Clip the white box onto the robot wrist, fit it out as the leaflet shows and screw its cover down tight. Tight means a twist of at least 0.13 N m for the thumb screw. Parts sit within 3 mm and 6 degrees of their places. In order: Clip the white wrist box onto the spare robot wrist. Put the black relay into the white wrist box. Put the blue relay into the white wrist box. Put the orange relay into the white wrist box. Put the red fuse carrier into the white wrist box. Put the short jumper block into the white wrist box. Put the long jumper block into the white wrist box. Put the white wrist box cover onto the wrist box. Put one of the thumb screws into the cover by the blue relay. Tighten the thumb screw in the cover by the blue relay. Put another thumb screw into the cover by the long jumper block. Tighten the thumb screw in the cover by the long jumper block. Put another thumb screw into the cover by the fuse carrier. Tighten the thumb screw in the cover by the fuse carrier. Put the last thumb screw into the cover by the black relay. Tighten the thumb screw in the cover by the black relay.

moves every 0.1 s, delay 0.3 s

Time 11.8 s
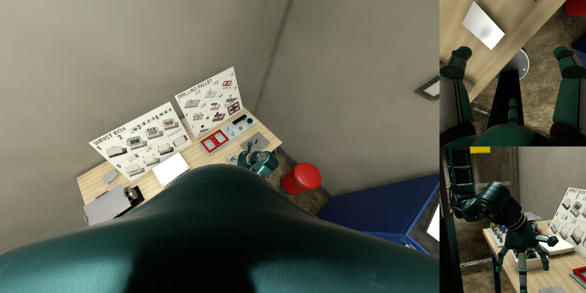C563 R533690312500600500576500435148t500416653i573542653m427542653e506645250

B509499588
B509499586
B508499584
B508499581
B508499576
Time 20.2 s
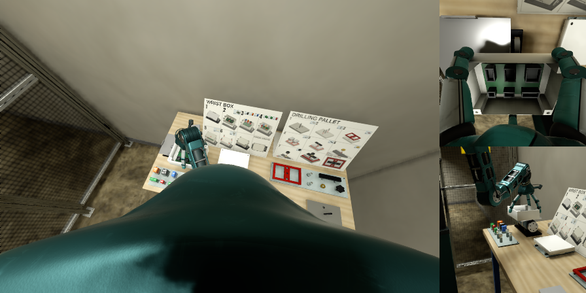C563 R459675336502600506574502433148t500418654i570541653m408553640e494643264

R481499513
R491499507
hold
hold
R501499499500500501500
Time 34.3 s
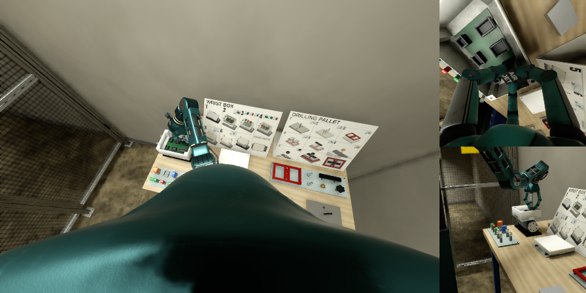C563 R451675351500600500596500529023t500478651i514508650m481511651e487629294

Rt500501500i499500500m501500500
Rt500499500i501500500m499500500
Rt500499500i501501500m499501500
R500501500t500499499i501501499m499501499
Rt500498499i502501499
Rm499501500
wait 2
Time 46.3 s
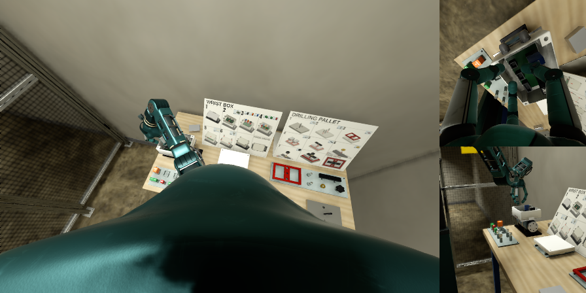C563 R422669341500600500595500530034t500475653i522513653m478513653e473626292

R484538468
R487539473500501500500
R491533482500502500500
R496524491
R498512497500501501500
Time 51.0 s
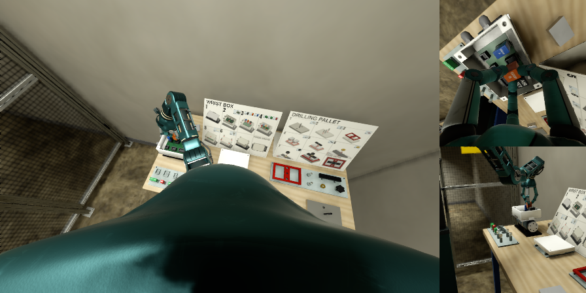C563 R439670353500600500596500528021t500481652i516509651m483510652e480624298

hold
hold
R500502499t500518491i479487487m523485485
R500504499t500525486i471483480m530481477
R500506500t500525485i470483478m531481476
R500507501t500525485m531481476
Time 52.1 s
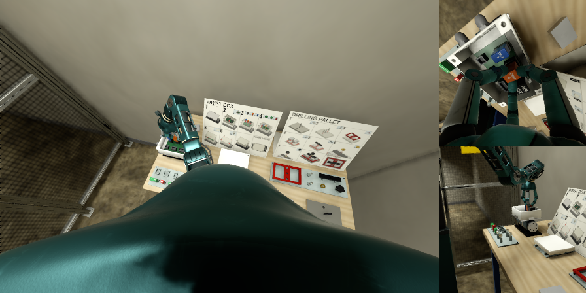C563 R439674353500600501596500529019t500482651i514508650m484509652e480625298

R501516500m531480477
R500513500m530480477
Ri471483478
R500509499
R500505499
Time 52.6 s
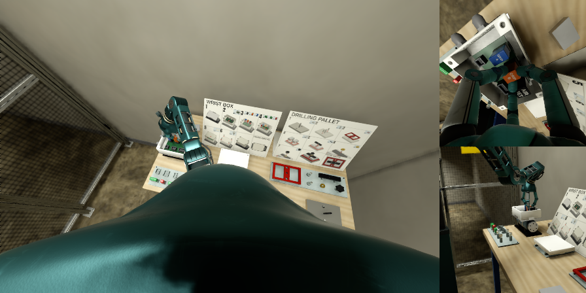C563 R439676354500600501596500529019t500482651i514508650m484509651e480625299

R500501499
R500499499
R500498499
hold
hold
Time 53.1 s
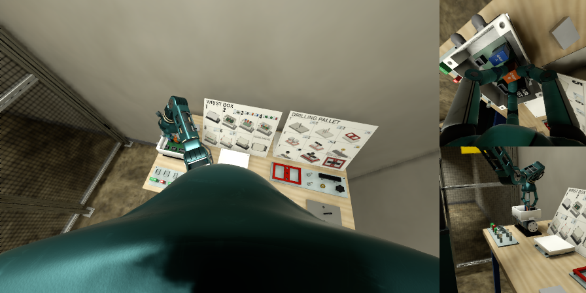C563 R439676354500600500596500529019t500482651i514508650m484509651e480624298

Rt500513494i484491491m517490490
Rt500500499i499500500m501500500
Rt500499500i501500500m499500500
Rt500499500i501501500m499500500
Rt500499499i501501499m499501499
Rt500498499i502501499m499501499
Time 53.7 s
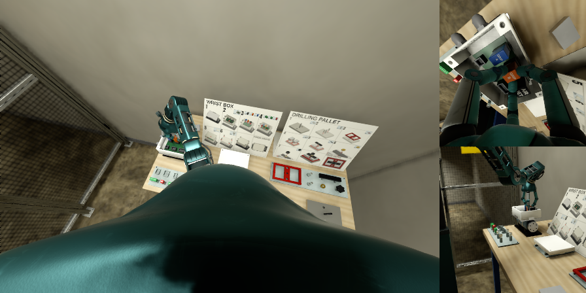C563 R439675353500600500596500529021t500481651i514508651m483510652e481625297

hold
Rt500499500m499501500
Rt500501500
hold
R500495500
R500486500
R500480500
R501479500t500498501i502501501m499501500
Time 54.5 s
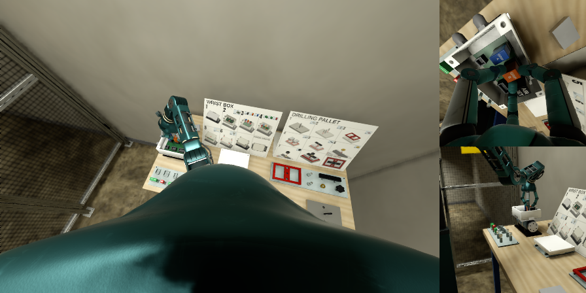C563 R439675353500600500596500529027t500478651i518510650m481511651e481625298

R501484500t500497502i503502502m498501501
R500492500i504502502
R500498500t500498501
hold
Rt500499500
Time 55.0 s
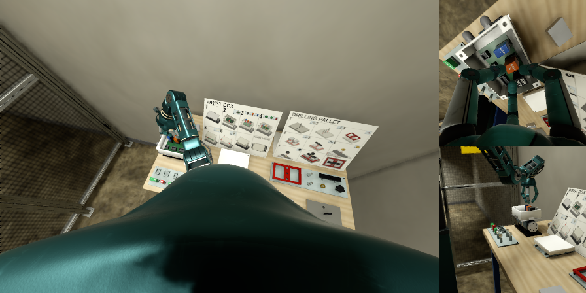C563 R439667353500600500596500529029t500477651i519511651m480512652e480624299

R498501494500501500500t500501500i499500500m501500500
R495502485500503500500t500508497i491495496m509495496
R491505472500506500500t500502500i498499500m502499500
R486507460500510500500t500505498i493496497m507496497
R484510451500512500500t500513494i484491491m516491491
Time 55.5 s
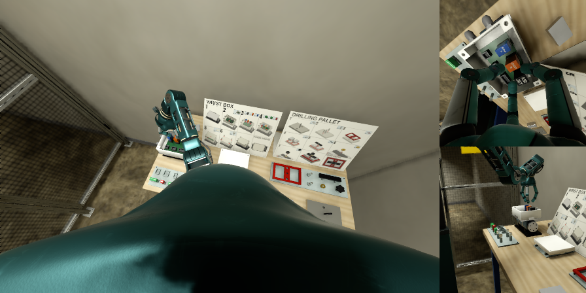C563 R439667352500600500596500528032t500476652i521512652m479512652e480624298

R482512448500512500500t500502500i498499500m502499500
R483517449500513500500t500507497i491495496m508495496
R484523452500513500500t500491504i511506506m489506506
R485528454500513500500t500493503
R485531456500513500500
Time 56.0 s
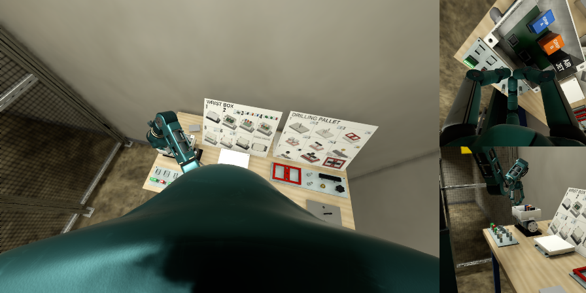C563 R431671330500600500600500510007t500486649i509505648m491505648e481635281

R486533458500512501500
R487533460500511501500
R490529467500510500500
R492521476500508500500
R495513486
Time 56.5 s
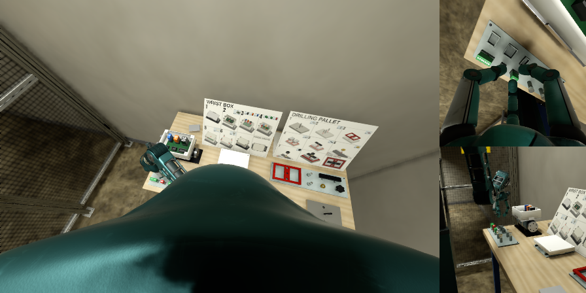C563 R424686307500600500599500487026t500479652i518511652m482510652e487643261

R498506494
hold
hold
hold
hold
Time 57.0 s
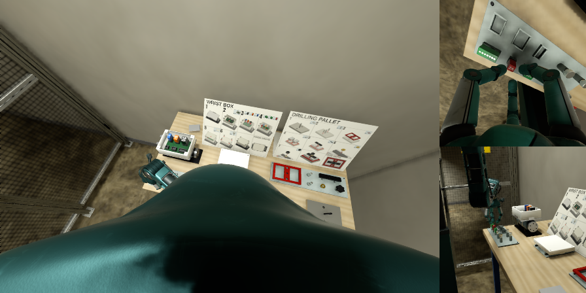C563 R421694298500600500598500478026t500478652i518511652m482511652e491644254

R500507499500501500500
R499514499
R499517499
R499514499
R500508499
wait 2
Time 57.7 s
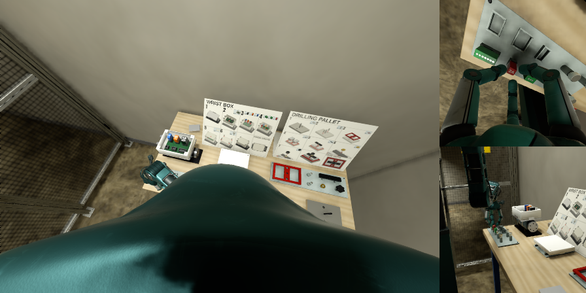C563 R421699297500600500597500477026t500478652i518511652m482511652e491644254

Rt500502500i498499500m502499500
Rt500505500i496498500m504498500
hold
Rt500505500i496498500m504498500
Rt500505500i496498500m504498500
Rt500501500i499499500m501500500
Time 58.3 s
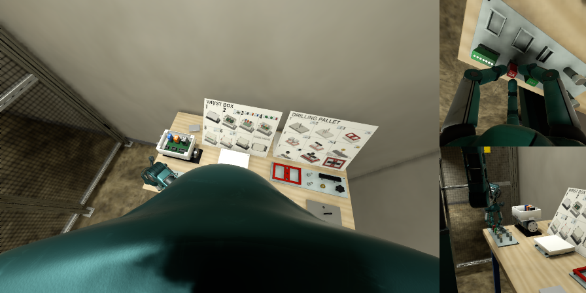C563 R421701297500600500597500477023t500480652i517510652m483510652e491644254

Rt500506497i492495496m508495496
Rt500512493i484491490m515491490
R500499500t500516491i480488487m520488487
R500491500t500514492
R500481501
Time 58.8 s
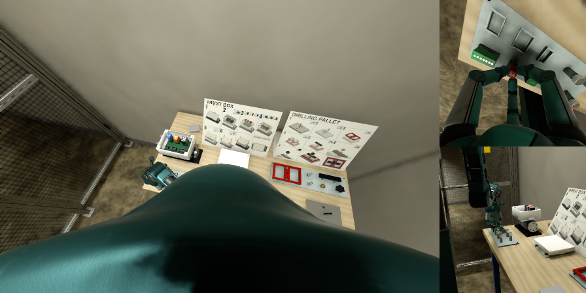C563 R421701297500600500597500477016t500485652i514508653m486508652e491644254

R501473506500499500500
R501469513
R502466523
R504465532
R505464538500501500500
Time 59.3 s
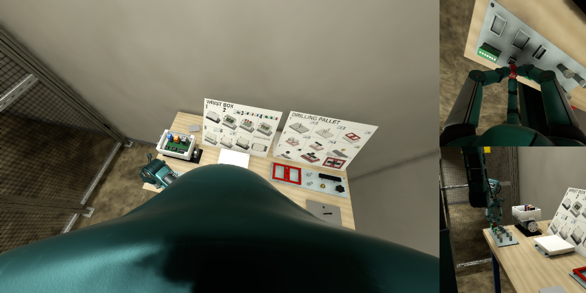C563 R421693299500600500598500478013t500486651i514508652m487508652e490644254

R505464540500502500500
R504465540
R505467541500502499500
R505472543
R505480546500502500500
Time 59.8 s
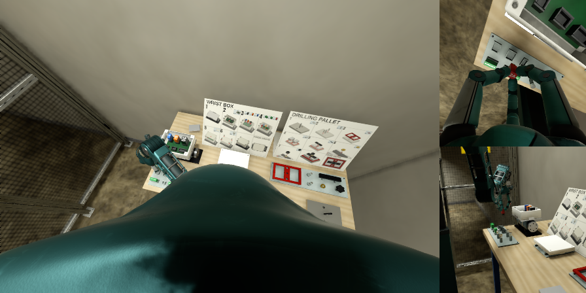C563 R423674316499600500597501476013t500486651i514508652m487508652e483641265

R505497544500501500500
R505512537500499500500
R503519523500498500500
R501518509501498500500
R500512501501498500500
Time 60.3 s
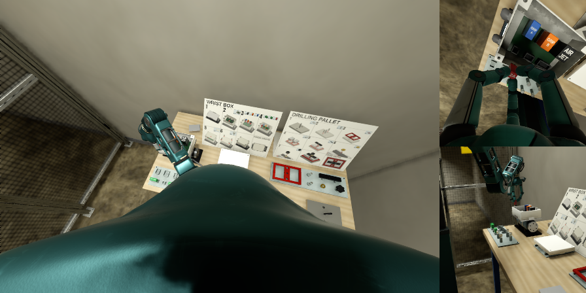C563 R425666338500600500597500474013t500486651i514508652m487508652e477633282

R500505499t500512494i480490488m520490488
Ri480490488m520490488
Ri480490488m520490488
Ri480490488m520490488
Ri480490488m520490488
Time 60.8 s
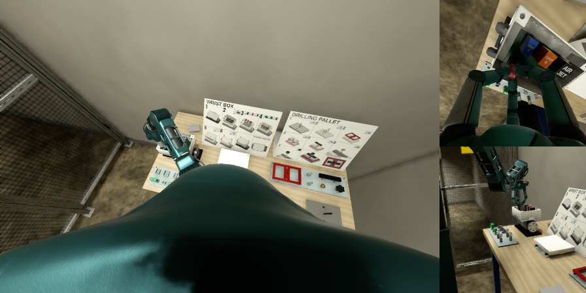C563 R426672342500600500597500477013t500486651i514508652m487508652e477632285

Ri480490488m520490488
Ri480490488m520490488
Rt500515492i476488484m523488485
R500502500t500521487i469484476m530484477
R500504500t500522486i468483475m531483475
R500506500i468484475m532484475
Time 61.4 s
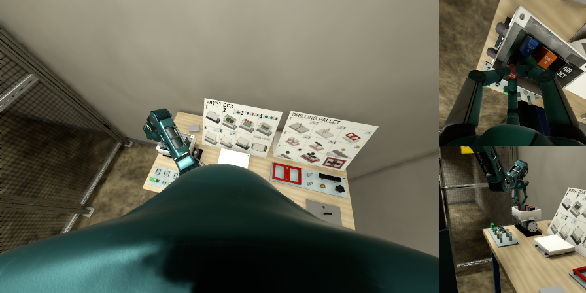C563 R426672342500600500597500477013t500486651i514508652m487508652e477632285

R499507500i468484475m531484476
R499508500t500521487i468484475m531484476
R499508500i468484475m531484476
R499510500i468484476m531484476
R499513500t500521488i468484476m531484476
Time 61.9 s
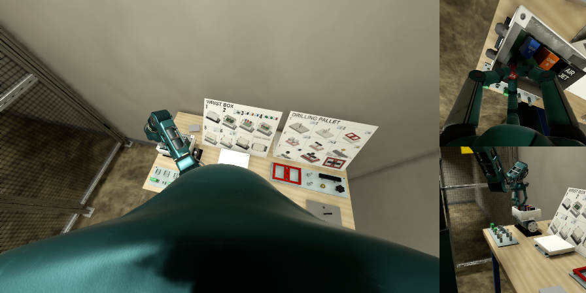C563 R425674342500600500597500477012t500487650i513508651m487507651e477632284

R499515500i468484475m531484476
R499517499i468484475m531484476
R500515499t500522486i470483476m530483477
R500516499
hold
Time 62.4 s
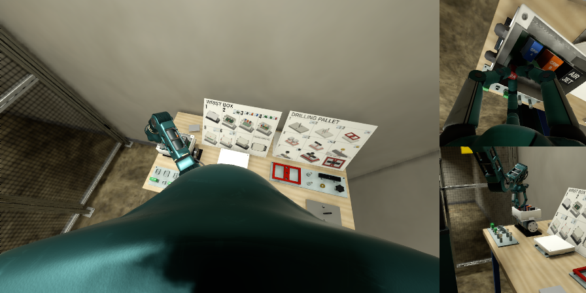C563 R424677343500600501597501477012t500487650i513508651m487507651e476632285

R501515500
R501510500
R501505500
R501502500
R501499499
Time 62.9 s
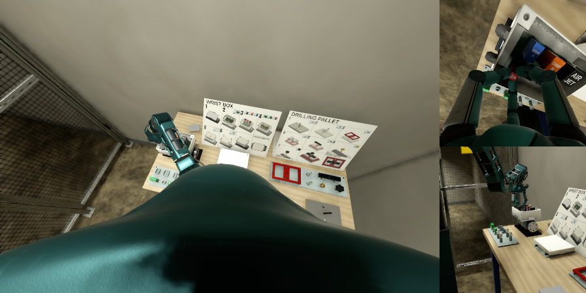C563 R424677344499600501597501477011t500489649i513508650m487507650e476632285

R501499499
R501499499
hold
hold
Rt500511494i483490490m516491490
